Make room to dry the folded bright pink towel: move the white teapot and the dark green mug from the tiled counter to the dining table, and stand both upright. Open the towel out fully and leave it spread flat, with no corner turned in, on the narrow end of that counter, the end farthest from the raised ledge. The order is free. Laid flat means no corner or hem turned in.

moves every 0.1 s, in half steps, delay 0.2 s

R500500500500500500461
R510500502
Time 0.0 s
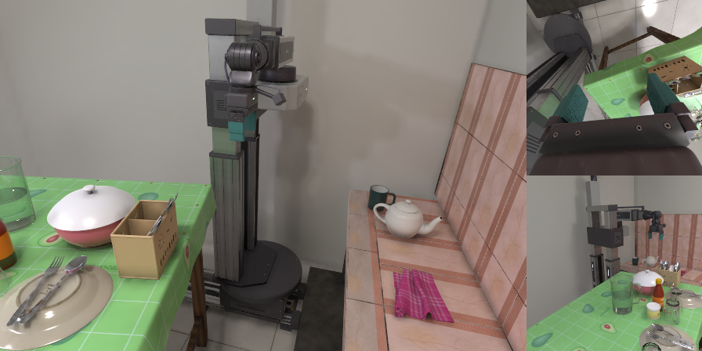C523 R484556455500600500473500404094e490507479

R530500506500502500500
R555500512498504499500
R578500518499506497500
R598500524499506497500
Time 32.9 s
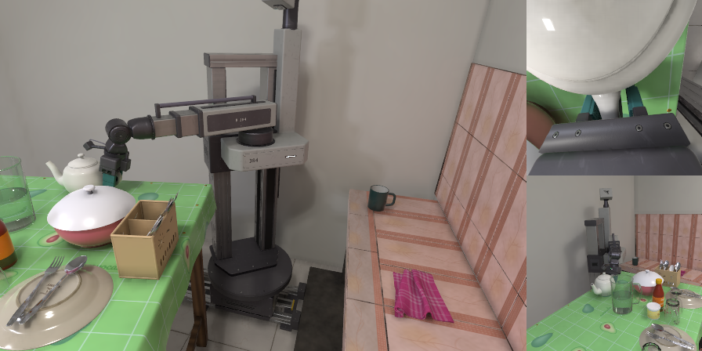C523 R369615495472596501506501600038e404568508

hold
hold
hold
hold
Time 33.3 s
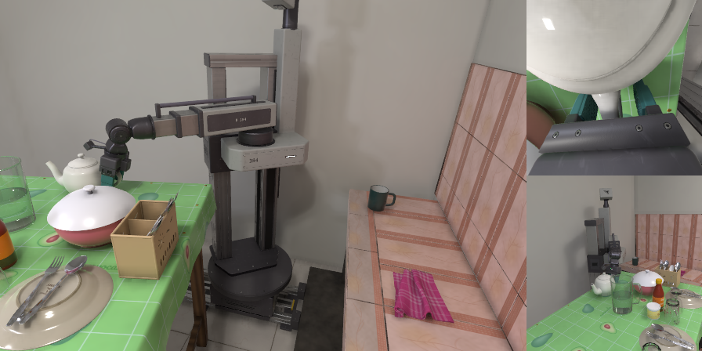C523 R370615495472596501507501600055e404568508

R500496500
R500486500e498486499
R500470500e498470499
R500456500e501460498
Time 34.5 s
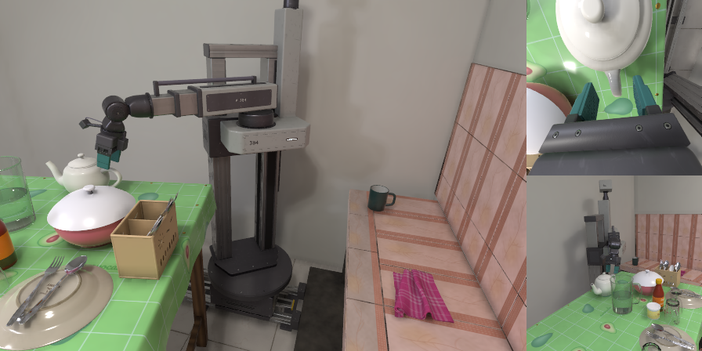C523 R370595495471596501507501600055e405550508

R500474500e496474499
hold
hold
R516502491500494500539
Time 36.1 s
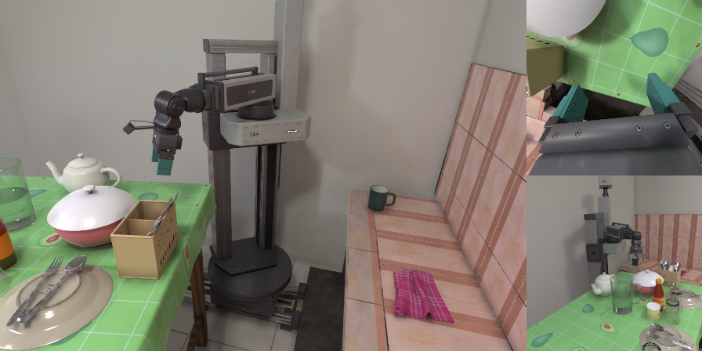C523 R424589470479597490455499589094e445541496

R630502449502464494500
R631502452501464496500
R633502459501464496500
R634502469502466497500
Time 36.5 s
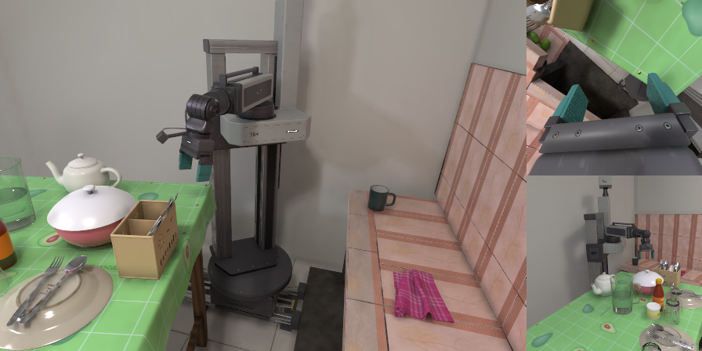C523 R451589459484598487434500575094e464541490

R636502475503464495500
R640502485503464495500
R638502494502464494500
R640500505501464496500
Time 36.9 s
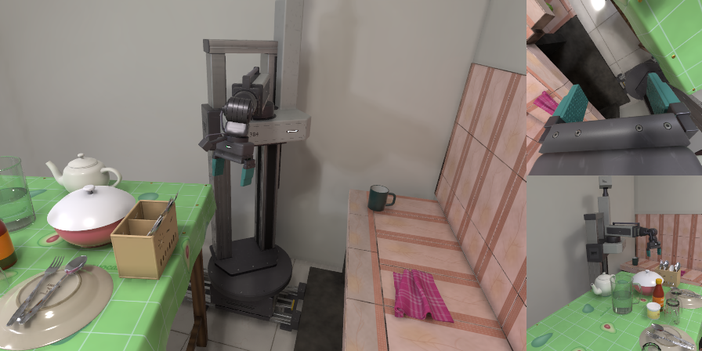C523 R479589453489598486417499556094e483541486

R640500512502464497500
R638502523505464496500
R635502530505464496500
R632500541502462497500
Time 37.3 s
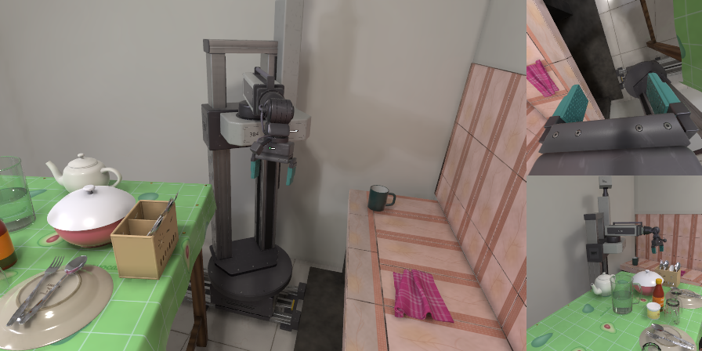C523 R508590455494599485406499533094e504541486

R629500548502462497500
R625500558505464496500
R621502564505464496500
R617502574504464498500
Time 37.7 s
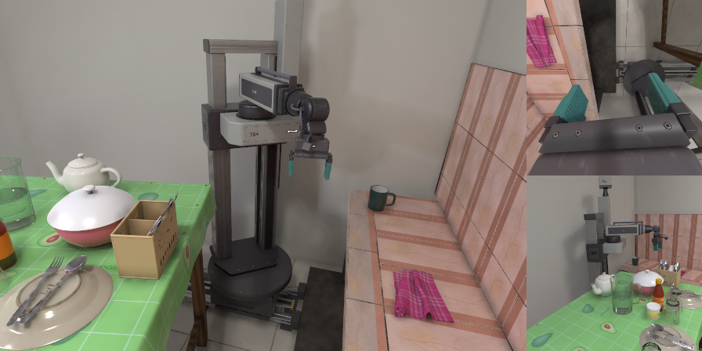C523 R535590464498599487400499507094e523541492

R614502581506464499500
R607500589506464499500
R602500595504462498500
R596500601504462498500
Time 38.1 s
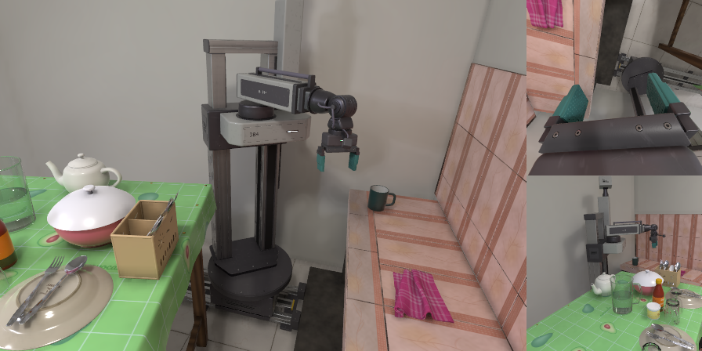C523 R559590480501599490402499481094e540542502

R592500605506462499500
R590500606507462500500
R591500607504462501500
R590500606504462501500
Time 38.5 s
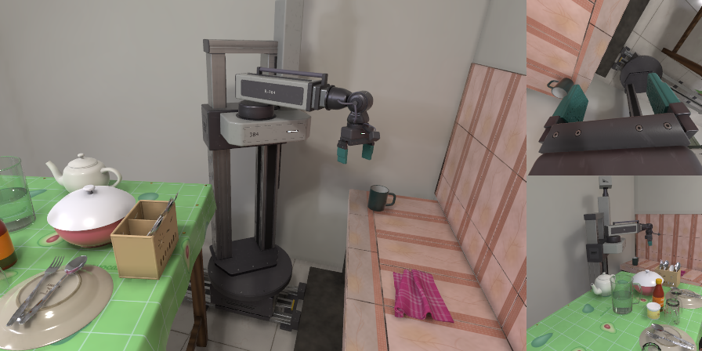C523 R578590501503600492410499456094e554541517

R590500606504462501500
R590500606506462502500
R590500609506462502500
R588500608504462501500
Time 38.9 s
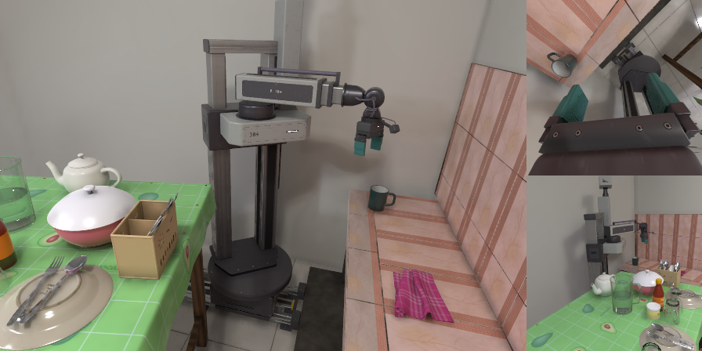C523 R597590523503600495426499433094e570541532

R588500608504462501500
R588500608504462501500
R587500606503462502500
R581500597503464502500
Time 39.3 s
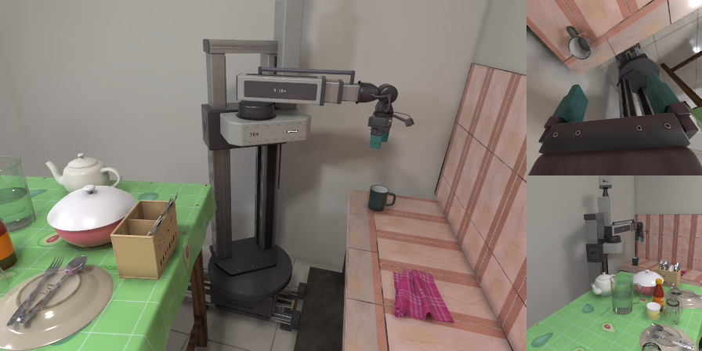C523 R615590546502600498446499416094e587541548

R570500585503468502500
R553500564503476502500
R537498545502484501500
R520498524
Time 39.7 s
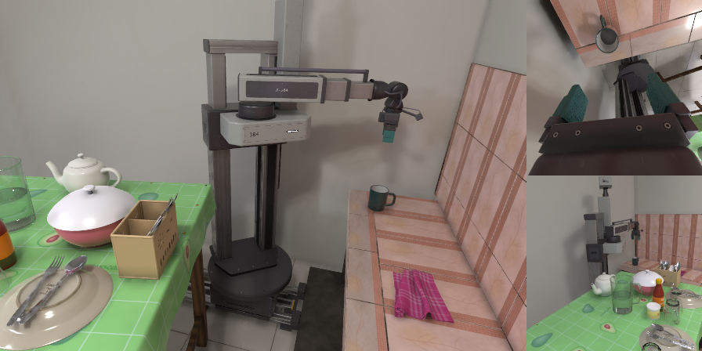C523 R630590565500600500468500405094e604541563

R507500507501498498500
hold
hold
hold
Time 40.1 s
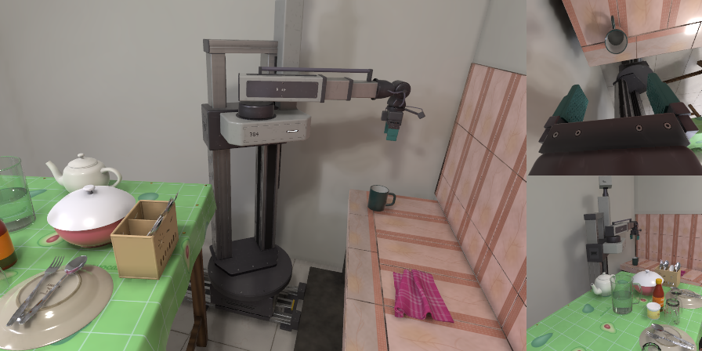C523 R634590569500600500473500404094e609541568

hold
R500502500
R500508500e501508498
R500520500e501520498
R500530500e501530498
R500540500e501538498
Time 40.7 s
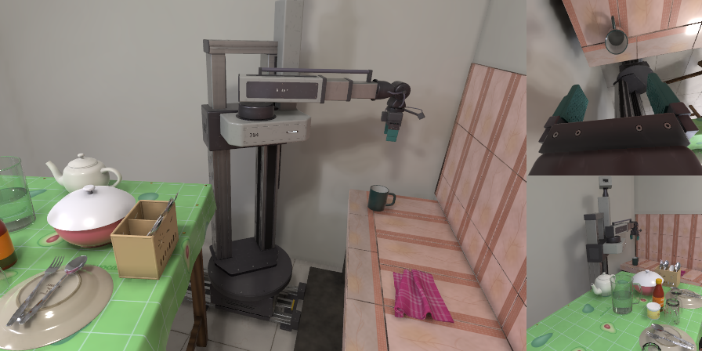C523 R634591569500600500473500404094e608542568

R500548500e503542499
R500558500e503546499
R502560501e503546499
R500560500e503546499
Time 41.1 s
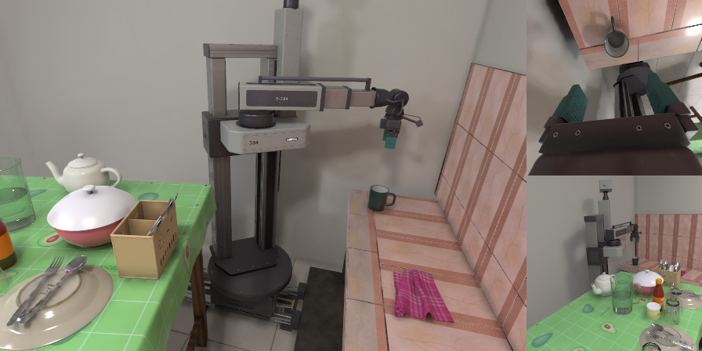C523 R634600569500600500473500404094e608550568

R500558500e501546498
R500560500e501546498
R500560500e501546498
R500560500e500546500
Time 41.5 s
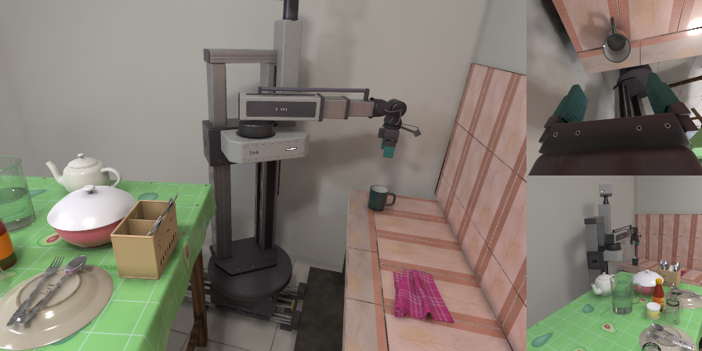C523 R634610569500600500473500404094e609560568

R500558500e500546500
R500558500e500546500
R500562500e500546500
R500560500e501546498
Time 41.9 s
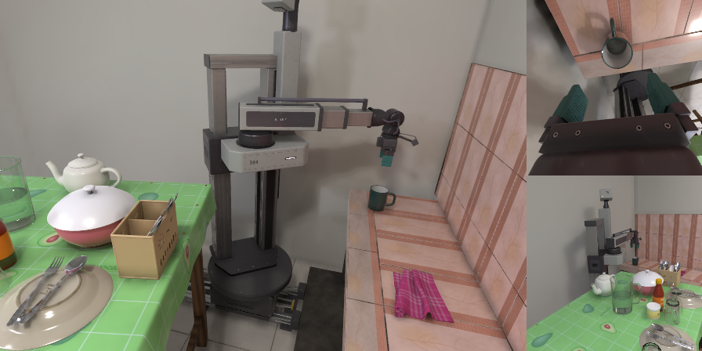C523 R634620569500600500473500404094e609570568

R500558500e501546498
R500558500e500546500
R500558500e500546500
R500558500e500546500
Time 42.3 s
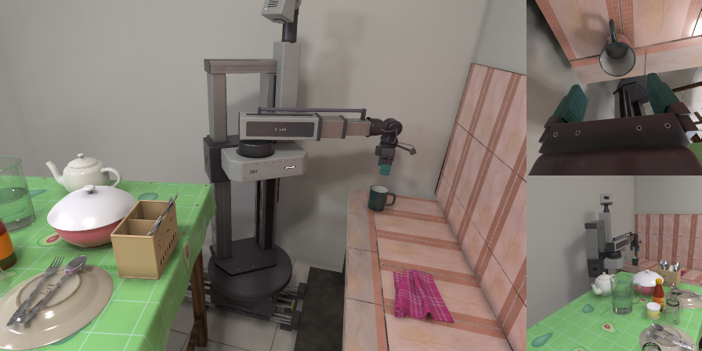C523 R634628569500600500473500404094e609580568

R500558500e500546500
R500558500e501546498
R500556500e500546500
R500548500e500546500
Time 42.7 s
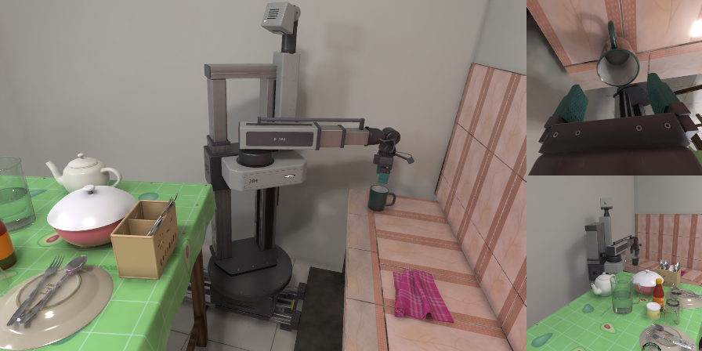C523 R634638569500600500473500404094e609590568

R500536500e500536500
R500522500e501522498
R500506500
hold
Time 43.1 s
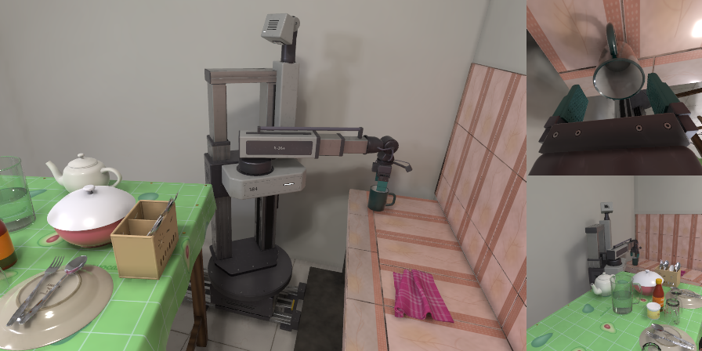C523 R634648569500600500473500404094e609599568

hold
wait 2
R500500493
R499500487
hold
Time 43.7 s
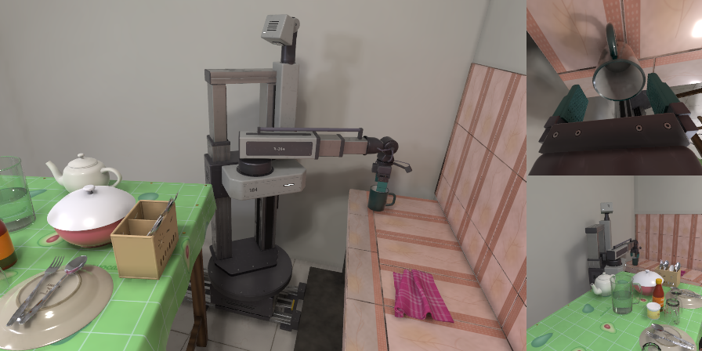C523 R634649569500600500473500404094e609600568

hold
hold
R498500496
R497500493
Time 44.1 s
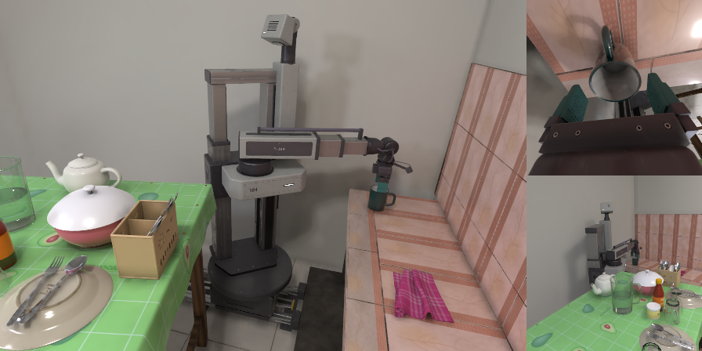C523 R634649568500600500473500404094e608600566

hold
hold
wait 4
R500502500
R500504500
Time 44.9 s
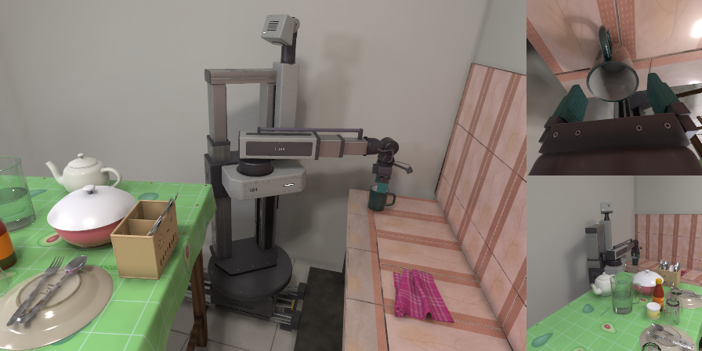C523 R633649567500600500473500404094e608600566

R500506500
R500506500
R500506500
R500508500
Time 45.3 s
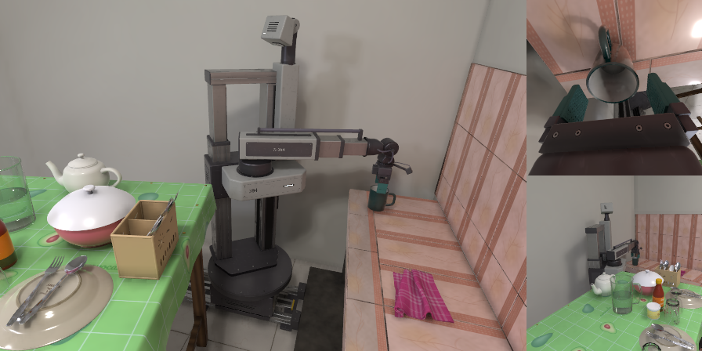C523 R633650567500600500473500404094e608601566

R500508500
R500508500
R500508500
R500510500
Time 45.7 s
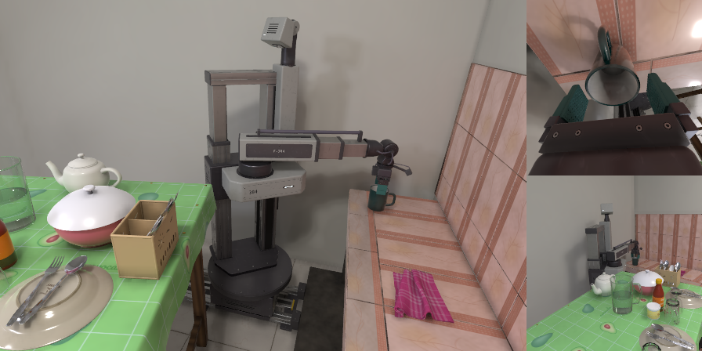C523 R633651567500600500473500404094e608602566

R500510500
R500510500
R500512500
R500512500
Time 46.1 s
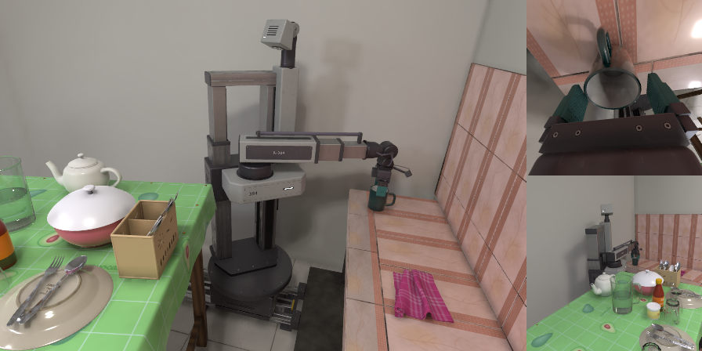C523 R633653567500600500473500404094e608604566

R500512500
R500510500
R500510500
R500510500
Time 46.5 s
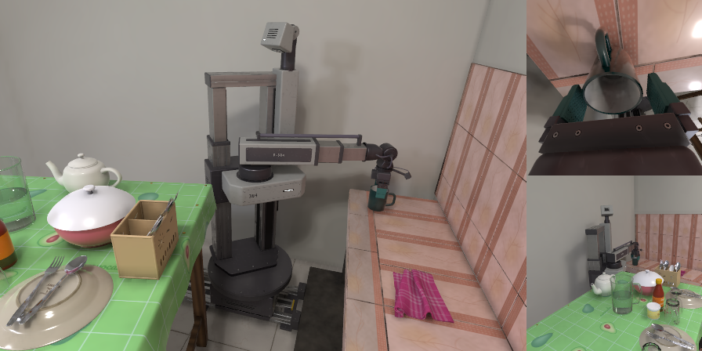C523 R633655567500600500473500404094e608606566

R500510500
R500510500
R500510500
R500510500
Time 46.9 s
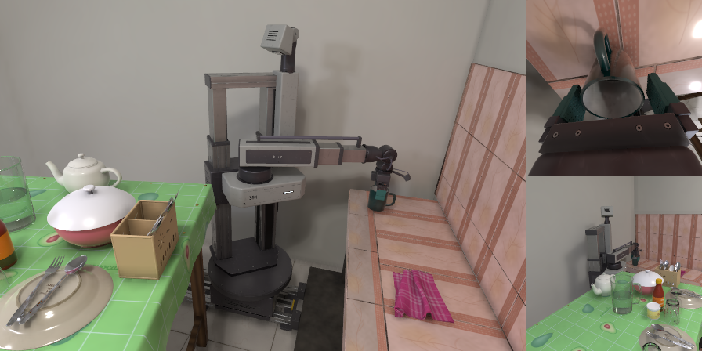C523 R633658567500600500473500404094e608609566

R500508500
R500506500
R500506500
R500506500
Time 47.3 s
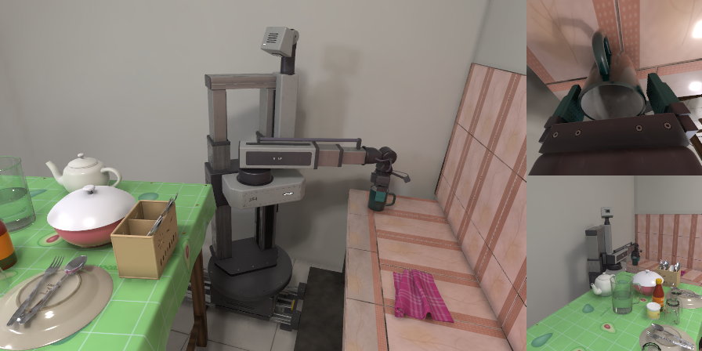C523 R633659567500600500473500404094e608611566

R500506500
R500504500
R500504500
hold
